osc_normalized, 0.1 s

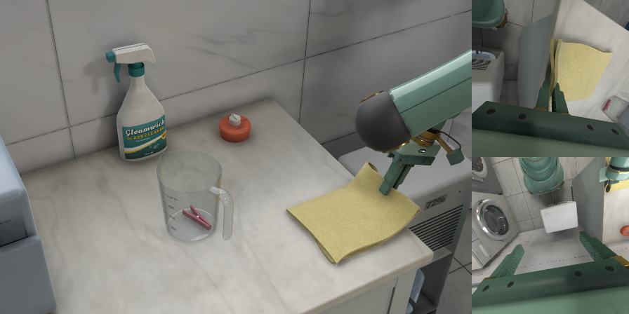R 377 6 1205, 0 0 -100, 0 100 0, 110. L 258 339 842, 0 41 -91, 0 91 41, 7. Camera -478 1116 1750, 67 -39 -63, -49 -87 1

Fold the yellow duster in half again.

[0.000, 0.000, 0.000, 0.000, 0.000, 0.000, -1.00, 0.001, 0.007, 0.015, -0.020, -0.003, 0.000, 0.86]
